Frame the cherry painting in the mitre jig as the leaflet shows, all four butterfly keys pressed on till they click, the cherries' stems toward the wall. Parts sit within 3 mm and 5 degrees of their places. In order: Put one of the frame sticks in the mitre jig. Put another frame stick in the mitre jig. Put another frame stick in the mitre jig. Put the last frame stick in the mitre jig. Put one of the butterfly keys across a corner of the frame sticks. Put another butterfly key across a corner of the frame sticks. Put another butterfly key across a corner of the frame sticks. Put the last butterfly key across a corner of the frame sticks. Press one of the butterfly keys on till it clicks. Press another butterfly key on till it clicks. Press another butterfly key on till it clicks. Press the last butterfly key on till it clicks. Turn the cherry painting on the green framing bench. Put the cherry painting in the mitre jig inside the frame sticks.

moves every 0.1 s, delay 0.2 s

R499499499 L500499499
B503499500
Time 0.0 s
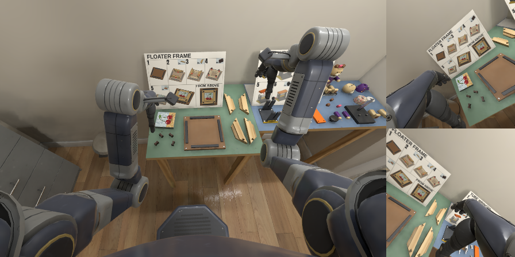C558 R569595362500600500496500600096t515488623i521606624m504606625r487607622l472604602e570609297 L469607335500600500504500400096t515512623i521394624m504394625r487393622l472396602e455623275

L499500499 B512495500
R500500500 B523491500
B533487500
B541483499
B546481499
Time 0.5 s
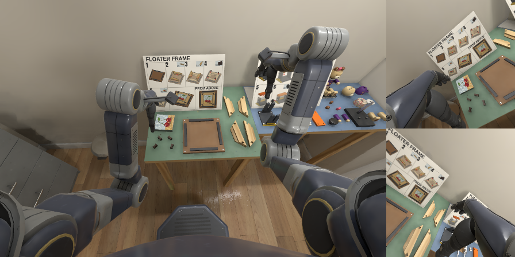C557 R569595363500600500496500600096t515488623i521606624m504606625r487607622l472604602e570609297 L469607336500600500504500400096t515512623i521394624m504394625r487393622l472396602e455623275

B548480500
B548481500
B545482500
B539485500
B530488500
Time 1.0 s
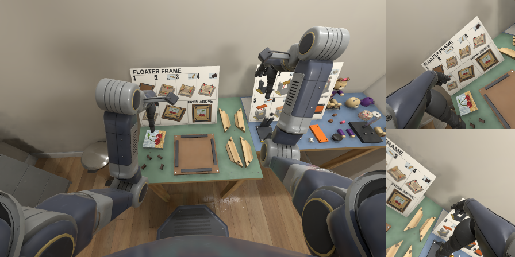C558 R569595361500600500496500600096t515488623i521606624m504606625r487607622l472604602e569609294 L469607335500600500504500400096t515512623i521394624m504394625r487393622l472396602e454623272

B520492499
B510496500
hold
hold
hold
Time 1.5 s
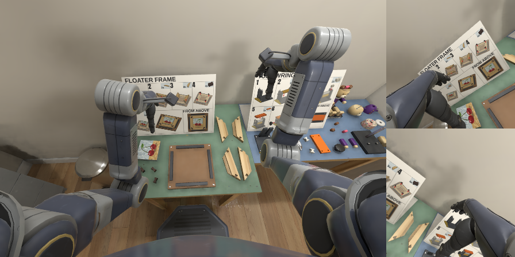C558 R569595361500600500496500600096t515488623i521606624m504606625r487607622l472604602e569609296 L469607334500600500504500400096t515512623i521394624m504394625r487393622l472396602e454623274

hold
hold
hold
hold
hold
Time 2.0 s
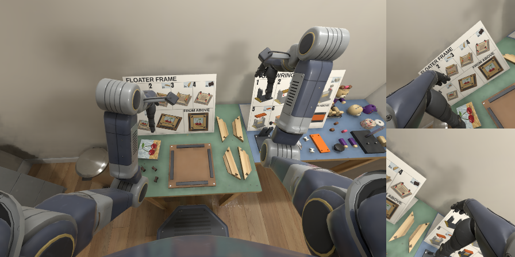C558 R569595362500600500496500600096t515488623i521606624m504606625r487607622l472604602e570609297 L469607335500600500504500400096t515512623i521394624m504394625r487393622l472396602e455623275

R499500497500499500500t500506501i500494501m500493500r500493500l500495503
R498502496500497500500t500511501i500488501m500488500r500488500l500491505
R497504493500493500500t500512501i500487501m500488500r500488500l500491504
R496505490500490500500t500513500i500488500m500488500r500488500l501490504
R494507487500488500500t500512500i500489500m500488500r500488500l501492503
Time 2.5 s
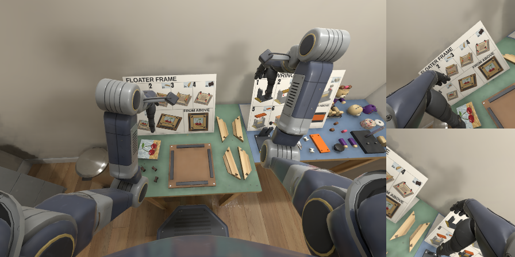C558 R568596361500600500492500600086t515496624i521596626m504597625r488598622l472598606e570610297 L469607335500600500504500400096t515512623i521394624m504394625r487393622l472396602e455623275

R492509484500486500500t500512500i500489500m500488500r500488500l500489502
R491511481500484500500t500512500i500489500m500488500r500488500l500493501
R491513478500483500500t500505500i500499500m500499500r500495500l500494500
R490515476500484500500t501514498i500494499m500497499r500496500l500495500
R490515475500484500500t500502500i500497500m500497500r500498500l500496500
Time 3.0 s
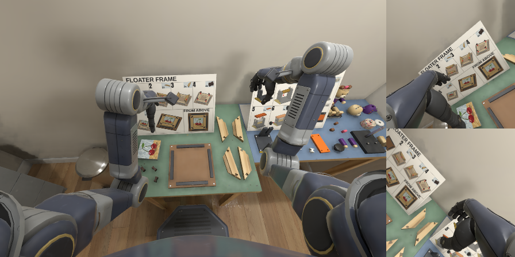C558 R565601353500600500466500594050t515514624i521579626m504579625r488579622l472584609e570614291 L469607335500600500504500400096t515512623i521394624m504394625r487393622l472396602e455623275

R489515475500484501500t500508499i500493499m500495499
R489516476500483501500t499496500i500499500m500498500
R489517476500483500500t500497500i500501500m500499500e501510480
R489517476499484500500t500496501
R490518477499484500500e501509479
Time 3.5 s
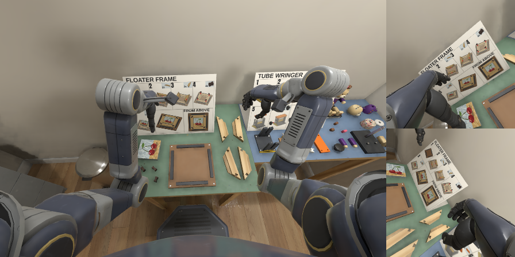C558 R559610340500600501438500579040t515520624i521574625m504576625r488577622l472579609e568621281 L469607335500600500504500400096t515512623i521394624m504394625r487393622l472396602e455623275

R490520478500484500500
R490521480500484500500
R491522481500484500500
R492524483500483500500
R494526485500483500500
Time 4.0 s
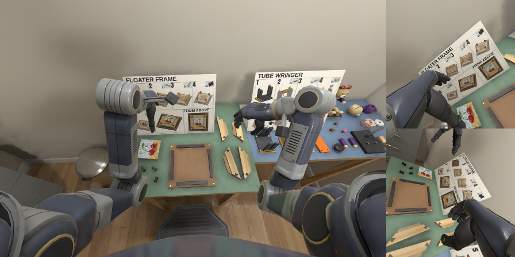C558 R554621328500600500417500556044t515517625i521576625m504576625r488577622l472579609e567626269 L469607335500600500504500400096t515512623i521394624m504394625r487393622l472396602e455623275

R495527486500484500500
R496528488500484500500
R496528490500484500500
R497529492500484500500
R498528493500484500500
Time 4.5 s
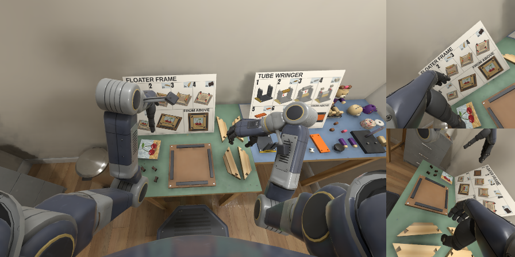C558 R551637321500600501404500527044t515517625i521576625m504576625r488577622l472579609e563629259 L469607335500600500504500400096t515512623i521394624m504394625r487393622l472396602e455623275

R498527493500484500500
R498523493500484500500
R499519494500484500500
R499515495500486500500
R498511497500489500500e507499502
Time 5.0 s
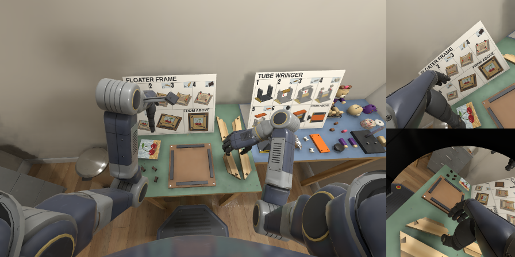C558 R550651318500600500400500496044t515517625i521576625m504576625r488577622l472579609e561630255 L469607335500600500504500400096t515512623i521394624m504394625r487393622l472396602e455623275

R499507498500493500500
R500504498500496500500
R499502498
hold
hold
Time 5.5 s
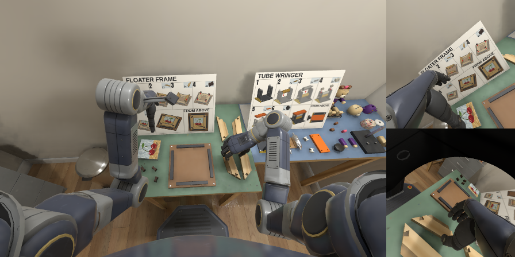C558 R549656317500600500402499481044t515517625i521576625m504576625r488577622l472579609e563629256 L469607335500600500504500400096t515512623i521394624m504394625r487393622l472396602e455623275

hold
hold
hold
R500499499
R500499498
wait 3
R500503498
R501507497
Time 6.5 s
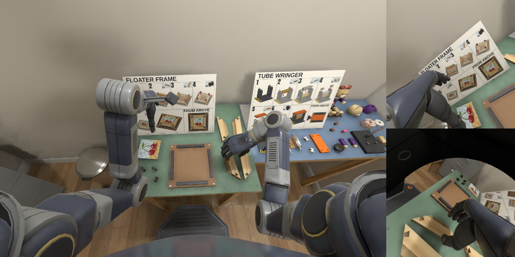C558 R549656316500600500402500481044t515517625i521576625m504576625r488577622l472579609e563630255 L469607335500600500504500400096t515512623i521394624m504394625r487393622l472396602e455623275

R501512497
R501515497501500499500
R500517497
R500517499
R500513499
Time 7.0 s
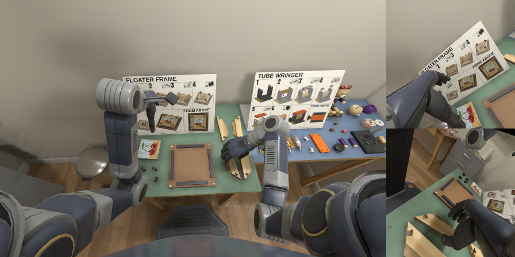C558 R550662315500600500402500481044t515517625i521576625m504576625r488577622l472579609e562630253 L469607335500600500504500400096t515512623i521394624m504394625r487393622l472396602e455623275

R500509499
R500505499
hold
hold
hold
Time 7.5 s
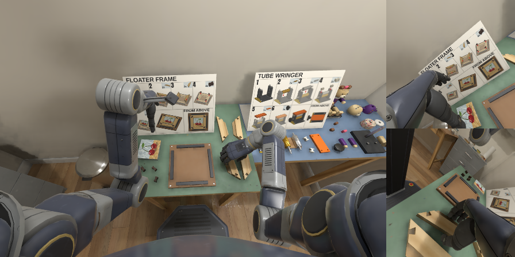C558 R550668315500600501402500481044t515517625i521576625m504576625r488577622l472579609e561630251 L469607335500600500504500400096t515512623i521394624m504394625r487393622l472396602e455623275

R499500499
R499502498
R500503498499500500500
R500503499
R500502500
R499502499
hold
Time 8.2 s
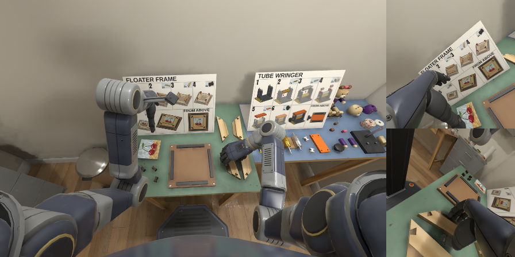C558 R550669315500600500402500481044t515517625i521576625m504576625r488577622l472579609e561630251 L469607335500600500504500400096t515512623i521394624m504394625r487393622l472396602e455623275

R499501498
R500501499
R500501499
hold
R500500499
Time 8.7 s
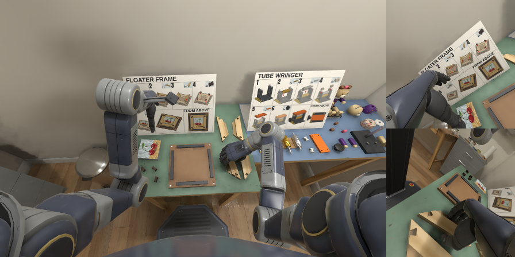C558 R549670315500600500402500481044t515517625i521576625m504576625r488577622l472579609e561630251 L469607335500600500504500400096t515512623i521394624m504394625r487393622l472396602e455623275

hold
hold
Rm500501501
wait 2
R500499499t500502500i500499500m500499501r500498500
Rt500511500i500490500m500490500r500490500l500491500
R500499499t500505499i500498500m500499499r500494500l500493500
Rt501514497i500493499m500496499r500495500l500493500
Rt502524493i500488497m500493498r500496500l500495500
Rt503530490i499483496m500490498
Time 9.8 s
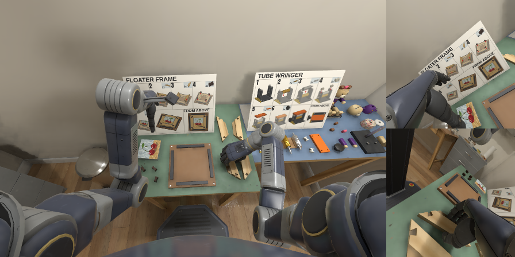C558 R549670315500600500402500481031t515524625i521570625m504571625r488570622l472573610e561630251 L469607335500600500504500400096t515512623i521394624m504394625r487393622l472396602e455623275

Rt502526491r500494498l500497500
Rt502526490i499483495m500492497r500494498l500498500
hold
Rm501492498r501496499
Rt500525490
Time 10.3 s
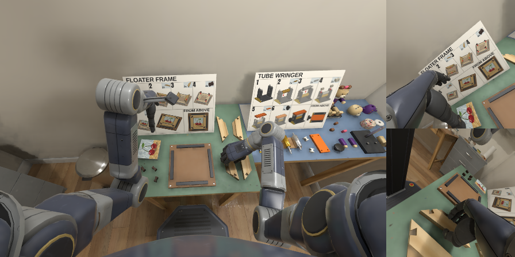C558 R549670315500600500402500481024t516530623i520570625m504569625r487568621l472568610e560630251 L469607335500600500504500400096t515512623i521394624m504394625r487393622l472396602e455623275

hold
Rt500523492i500484496m500493498r500497499e496500501
Rt499521492i500485496m500494498
Rt499520493i500486497e495500502
Rt499519494i500487497r500498500
R500498499t499518494i500488497m500495498
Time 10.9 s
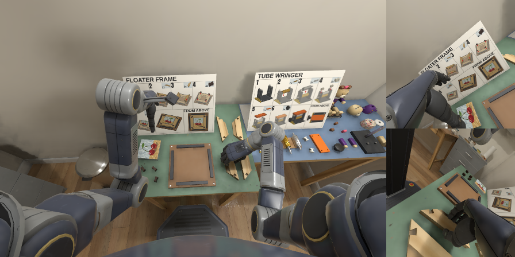C558 R549670315500600500402500481024t517530624i520569625m504569625r487567621l472567610e559630251 L469607335500600500504500400096t515512623i521394624m504394625r487393622l472396602e455623275

R500497499t499517494
R500495499i500489497
R500493500r500497499
R500491500t500520493i500487496m501494498r500496499
R500489499t500523492i500486496
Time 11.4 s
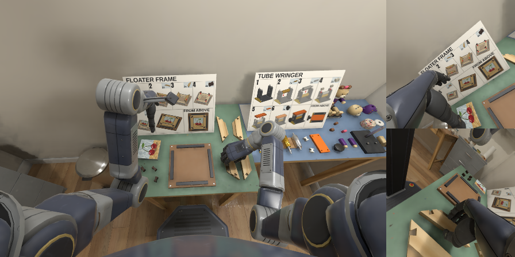C558 R550669315500600500402500481025t516529624i521569625m504569625r487568622l472567610e558630252 L469607335500600500504500400096t515512623i521394624m504394625r487393622l472396602e455623275

R500486499500502500500t500525491i500485496m501492498l500498500
R499484499500505500500
R497484498500508500500t501525491
R494484497500511500500t501524492
R490485495500514500500t502522492i499486496
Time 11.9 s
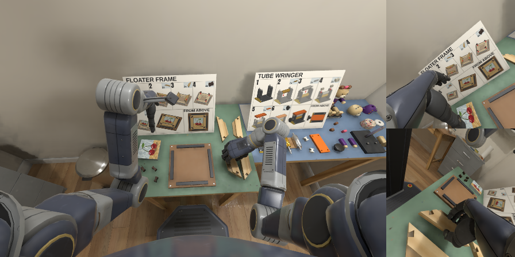C558 R550662315500600500401500484025t515529623i522568625m504569625r487567622l472566610e559630252 L469607335500600500504500400096t515512623i521394624m504394625r487393622l472396602e455623275

R485488493500515500500t502521493i499487497m500492497r501498500
R482492493501516500500t502519494i499488497m500493497r501499500
R481495492501517500500t501518494
R481497492500517500500t501517495i499489497r500499500
R480498492500516501500
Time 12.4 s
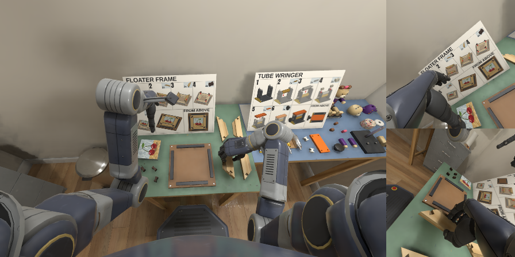C558 R543656313500600500401500511025t515529624i521569625m504569626r488566621l472565610e555630244 L469607335500600500504500400096t515512623i521394624m504394625r487393622l472396602e455623275

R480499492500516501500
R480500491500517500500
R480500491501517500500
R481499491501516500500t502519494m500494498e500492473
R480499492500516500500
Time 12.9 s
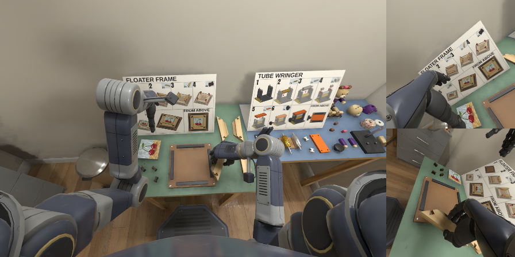C558 R532655309500600500409500542025t515529624i521569625m504569625r488565621l472565610e551628229 L469607335500600500504500400096t515512623i521394624m504394625r487393622l472396602e455623275

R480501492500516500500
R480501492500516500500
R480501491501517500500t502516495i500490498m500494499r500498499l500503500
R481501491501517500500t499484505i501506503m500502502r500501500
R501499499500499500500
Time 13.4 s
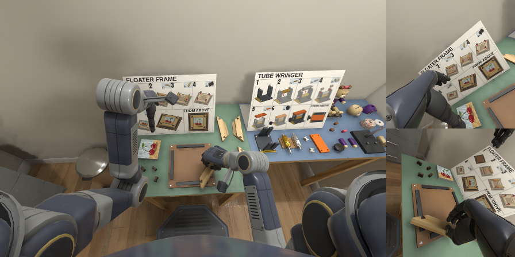C558 R521655305500600500427500568003t516544619i520559623m504564623r488565621l472565610e551624216 L469607336500600500504500400096t515512623i521394624m504394625r487393622l472396602e455623276

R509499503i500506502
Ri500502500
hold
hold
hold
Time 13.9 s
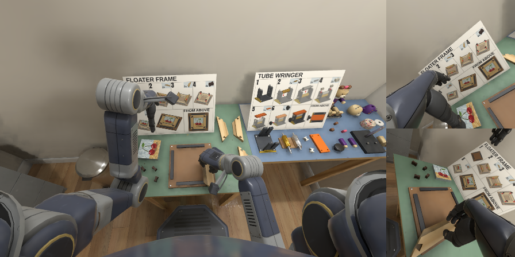C558 R519655304500600500431500572022t515529624i521565626m504566625r488566621l472568610e551622213 L469607336500600500504500400096t515512623i521394624m504394625r487393622l472396602e455623275

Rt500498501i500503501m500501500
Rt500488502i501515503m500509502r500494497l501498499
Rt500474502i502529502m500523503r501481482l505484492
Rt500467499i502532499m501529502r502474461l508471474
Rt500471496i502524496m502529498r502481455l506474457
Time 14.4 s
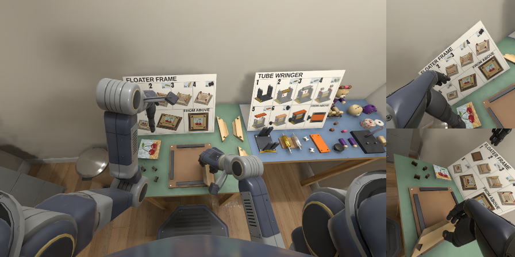C558 R519655304500600500431500572029t515525625i521570627m504568626r488565621l472567609e551622214 L469607336500600500504500400096t515512623i521394624m504394625r487393622l472396602e455623276

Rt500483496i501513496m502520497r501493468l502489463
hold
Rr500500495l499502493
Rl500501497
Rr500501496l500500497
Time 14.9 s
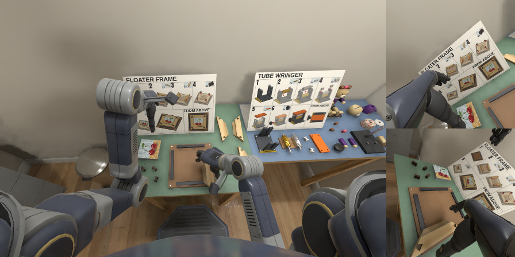C558 R519655304500600500431500572096t515489623i524602626m506605626r490539571l479539564e551622214 L469607336500600500504500400096t515512623i521394624m504394625r487393622l472396602e455623276

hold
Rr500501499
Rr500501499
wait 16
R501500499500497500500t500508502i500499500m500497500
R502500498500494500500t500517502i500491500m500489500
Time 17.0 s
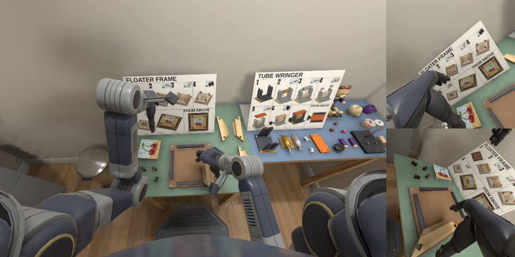C558 R519655304500600500431500572096t515488623i524602626m506606625r490541566l478539560e551622214 L469607336500600500504500400096t515512623i521394624m504394625r487393622l472396602e455623276

R503500497500489501500t500516501m500488500
R504500497501485501500t500512500m500488500
R504501496501484501500t500510500i500493499m500488500
R505502496500484501500t500513500i500490500m500488500
R504503497500483501500t500511500i500490500m500488500
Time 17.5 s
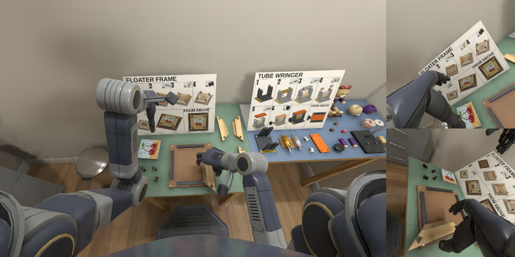C558 R521656303499600501418499558072t515506624i523592626m506592625r490541566l478539560e552624216 L469607336500600500504500400096t515512623i521394624m504394625r487393622l472396602e455623276

R503505497500483501500t500503500i500489500m500489500
R502506497500483501500t500502500i500496500m500495500
R501506498500484501500t500502500i500495500m500496500
R501505499501484501500m500498499l501500499
R501506499501483501500t501512498i500493499m500493498r500500498l501500498
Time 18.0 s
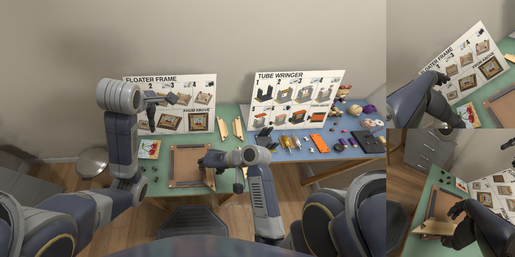C558 R522658302497600500404497529046t515516625i523578626m506577625r490541566l478539560e553626223 L469607336500600500504500400096t515512623i521394624m504394625r487393622l472396602e455623276

R500505499500483501500t500504499i500497499m500498499r500499500l500500499
R500504500500485501500t500498500i501500500m500501501r500500501
R500503500500488501500i500502500r500500501l500500501
R501502499500492500500
R500500499500496500500i500501500m500501500
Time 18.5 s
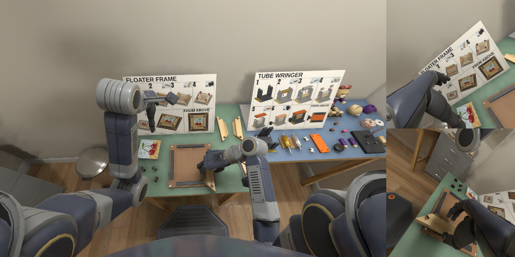C558 R522661302495600500400495499038t515521624i524574625m506574625r490540566l478539559e554629232 L469607336500600500504500400096t515512623i521394624m504394625r487393622l472396602e455623275

R500499499
hold
hold
R499503500
R499507500500501499500
R500508499
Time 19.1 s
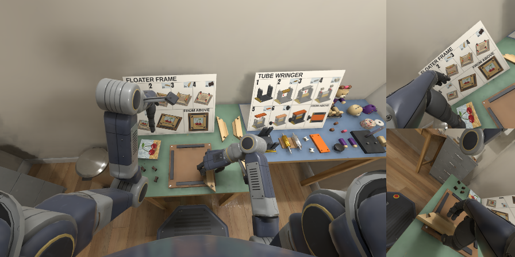C558 R523661302495600500400495493042t515518624i524575625m506575625r490540566l479539560e555629234 L469607336500600500504500400096t515512623i521394624m504394625r487393622l472396602e455623276

R500508499
R500506499
R500504499
hold
R500501499
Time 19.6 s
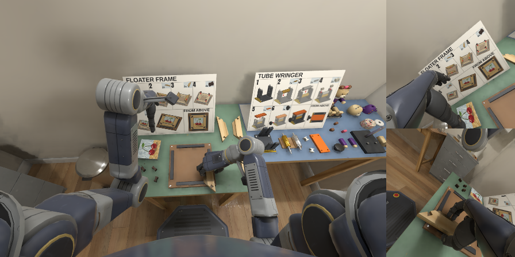C558 R522665302496600500400496494042t515518624i524575625m506575625r490540566l479539560e555629233 L469607336500600500504500400096t515512623i521394624m504394625r487393622l472396602e455623275

Rt500505500i500496500m500496500
Rt500512500i500495500m500488500
Rt500504500i500499500m500499500
Rt500508499i499496500m500496499r500500498l500500498
Ri499496499r500500497
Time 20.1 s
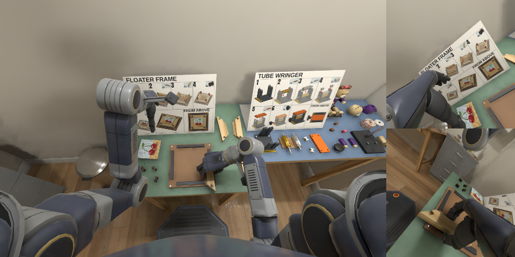C558 R522666302495600500400495494035t515523624i524573625m506572625r490540566l479539560e555629233 L469607336500600500504500400096t515512623i521394624m504394625r487393622l472396602e455623276

Rt501509498i499493499m500495499l501500497
Rt501509498m500495499r500500497
Rt501510497r500500497l501501498
Rt501512497i500495499m500494498l500500498
Rt501513497i500494499m499493498r500500497l500500498
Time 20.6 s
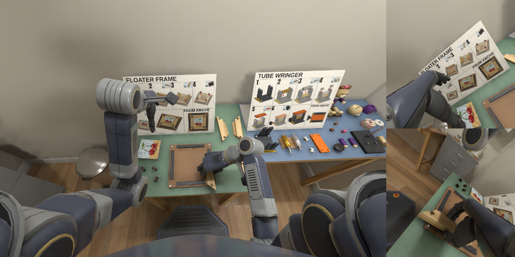C558 R522666302495600500400495494028t515527624i523570625m506569625r490540563l479539557e555629233 L469607336500600500504500400096t515512623i521394624m504394625r487393622l472396602e455623276

Rl500500498
Rt501509498i500496499m500494498
R500500499t500503499i500499500m500498499r500500501l500500501
R500500500500500501500t500499500i500501500m501501500
R500499500t500498500i500503500m500503500
R500499499501500501500t500497500i500504500m500503500
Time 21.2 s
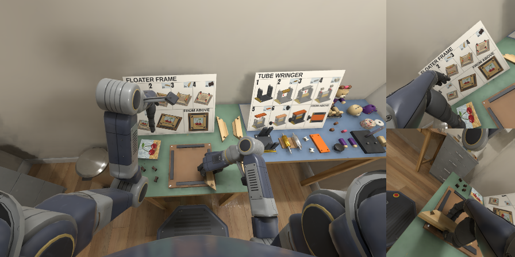C558 R522666302495600500400495494027t515527624i523569625m507569625r490540559l478540554e555629233 L469607336500600500504500400096t515512623i521394624m504394625r487393622l472396602e455623276

R500499499
R500499499i500501500m500502500
Rt500498500m500501500r500500502l501500501
Rt500498500l501499502
R500500499500499500500t500503500i500497500m500496500r500500505l500499504
R500499499500498500500i500491500m500490500
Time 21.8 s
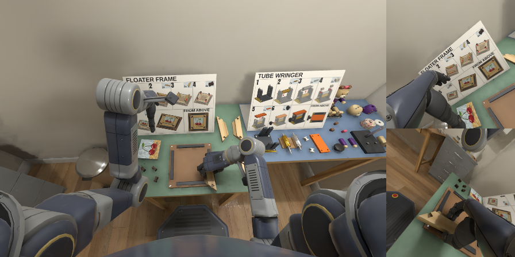C558 R522666302494600500400494494035t515523624i523573625m507573625r490540561l478540555e555629233 L469607336500600500504500400096t515512623i521394624m504394625r487393622l472396602e455623276

R500499499500497500500m500495500
Rt500503500i500496500m500495500
Rt501502500i500501500m500499499
Rt501508499i500499500m500496499r500501498l501500499
Rt501513497i499496499m499494498r500500497l501501497
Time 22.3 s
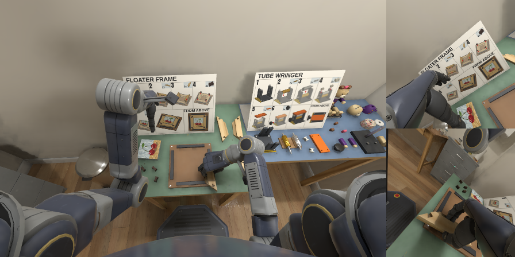C558 R522665302494600500401494491028t515524624i524566625m507567626r490540566l478539559e555629234 L469607336500600500504500400096t515512623i521394624m504394625r487393622l472396602e455623276

Rt501514496i499494498
Rt501514496i499492498m499491497r500500497
Rr500500497l500500498
Rl500500498
Rr500500497l500501498
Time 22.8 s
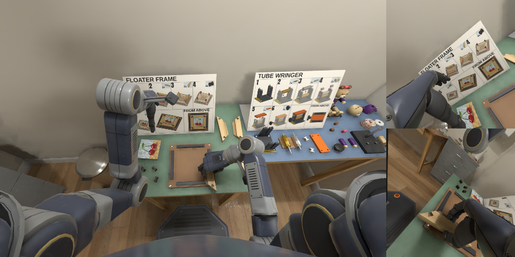C558 R522666302494600500401494491025t515526624i523566625m506566625r490540562l479540556e555629234 L469607336500600500504500400096t515512623i521394624m504394625r487393622l472396602e455623275

Re505500502
Rt500514497m500493498r500501497l500501498
hold
Re505500501
Ri499494498r499501498l500501498
hold
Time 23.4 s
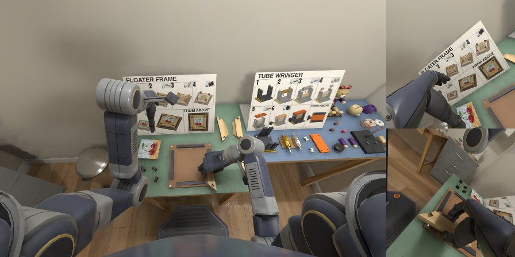C558 R522666302494600500401494491025t515526624i523566625m506566626r490541558l478541553e556629234 L469607336500600500504500400096t515512623i521394624m504394625r487393622l472396602e455623275

hold
R500498499r500502499
R500496499
R500495499500503500500
R500494499500506500500
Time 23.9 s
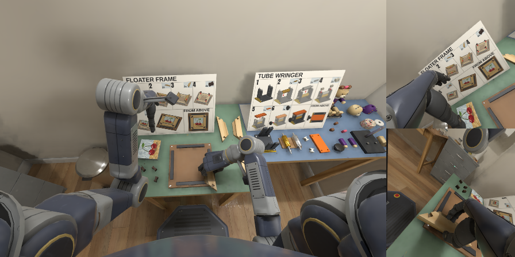C558 R523665302494600500401494491025t514526624i523566625m506566626r490542556l478542551e557629234 L469607336500600500504500400096t515512623i521394624m504394625r487393622l472396602e455623275

R498494499500510500500
R497493499500513500500
R495495498500515500500
R493497498500517500500e509495481
R491498498501518500500
